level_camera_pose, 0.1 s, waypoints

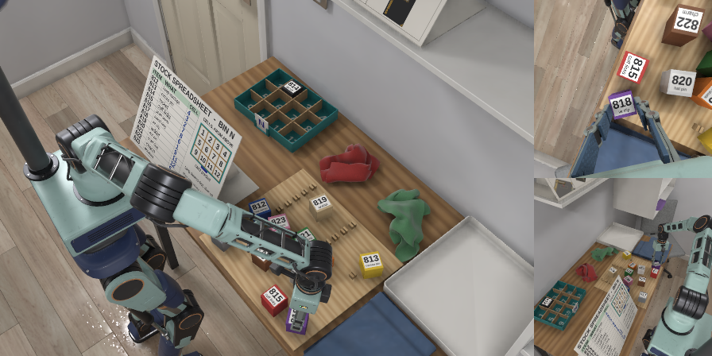R 25 1375 612, -12 99 3, 23 0 97, 48. Base. Camera 2251, -3 80 60, 100 4 0
R506844403488599503523500597048 B500500500

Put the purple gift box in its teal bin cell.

R506840403488599503524500597044 B500499500
